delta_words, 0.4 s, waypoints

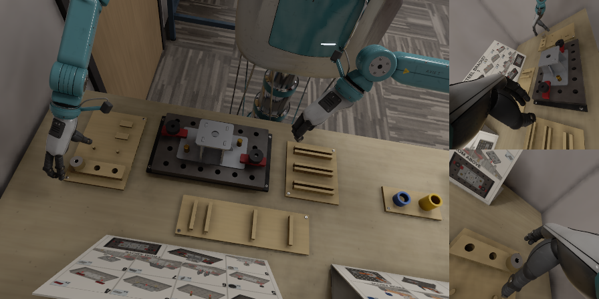R -331 729 359, 0 100 0, -43 0 -90, 96, tips 15 -12 123, 21 106 124, 4 107 126. L 267 616 410, 0 100 0, 80 0 61, 26, tips 15 -26 124, 23 -67 125, 7 -67 125. Base. Camera 800, 8 87 48, 100 -10 0

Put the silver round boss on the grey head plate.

R down 22 cw 1 close 21t500514501i500483502m500486500 L tipaway 0 open 1t500500500m500500500 B500500500
